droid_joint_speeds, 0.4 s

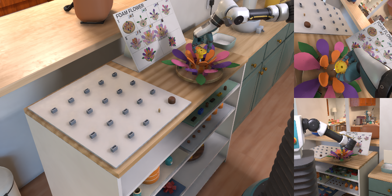R joints -4 57 107 45 -60 22, 449 -463 117, 0 1 -100, 100 -7 0, 29, tips 15 16 124, 15 74 126, 7 45 63, -10 43 56, -22 42 51. Torso joints 397. Base. Camera 796 781 774, -6 -80 -59, -100 8 -2

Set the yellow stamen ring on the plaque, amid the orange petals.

[0.01, -0.07, -0.02, -0.04, 0.02, -0.06, 0.86, 0.000, 0.000, 0.000, 0.000, 0.000, 0.000, 0.000, 0.000, 0.000, 0.000, 0.000, 0.000, 0.000, 0.000, 0.000, 0.000, 0.000, 0.000, 0.000]
